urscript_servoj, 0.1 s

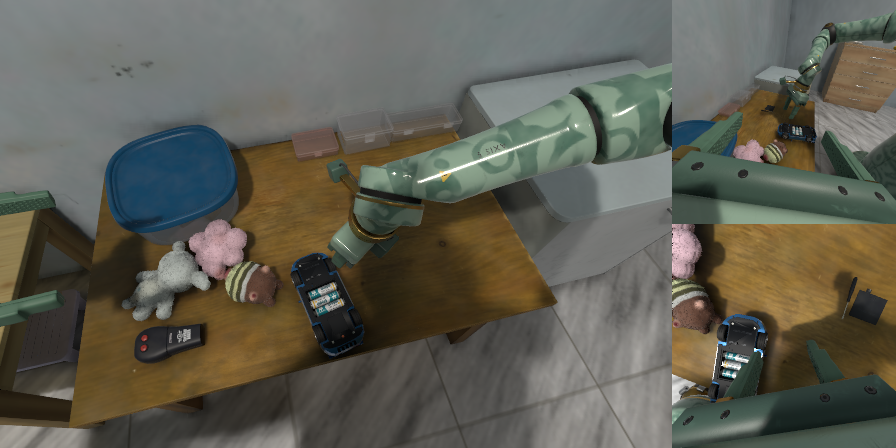R joints 111 32 -114 110 -143 69 36, 581 -110 90, 24 11 -97, 58 -82 5, 62. L joints 31 61 -4 112 -69 72 -99, 550 236 295, 19 -95 -24, -98 -17 -9, 110. Torso joints 6. Camera 316 -16 609, 51 -13 -85, -24 -97 0
servoj([1.9432, 0.5662, -1.9949, 1.9178, -2.4998, 1.1992, 0.6308]) # right
rq_move(112) # right
servoj([0.5473, 1.0643, -0.0766, 1.9502, -1.1994, 1.2497, -1.7277]) # left
rq_move(0) # left
set_torso([0.006])

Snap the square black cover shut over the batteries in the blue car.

servoj([1.9823, 0.5989, -2.0318, 1.8736, -2.4488, 1.1303, 0.4416]) # right
